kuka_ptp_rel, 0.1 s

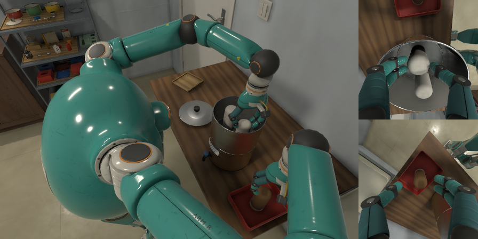R joints 92 96 -78 121 102 -81 -88, 379 -344 186, 0 0 -100, -68 73 0, 66, tips 0 -42 145, 12 41 147, -12 41 147. L joints 117 18 -77 74 -75 91 -111, 428 -121 240, 0 0 -100, -98 20 0, 44, tips 0 32 145, 12 -30 146, -12 -30 147. Torso joints 467. Base. Camera 56 -470 770, 24 63 -74, 93 -38 -3

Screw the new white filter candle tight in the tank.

R: GRIP(66.0)
L: PTP_REL {A1 0.20, A2 0.07, A3 -0.14, A4 0.00, A5 0.24, A6 -0.07, A7 2.99}
L: GRIP(48.4)
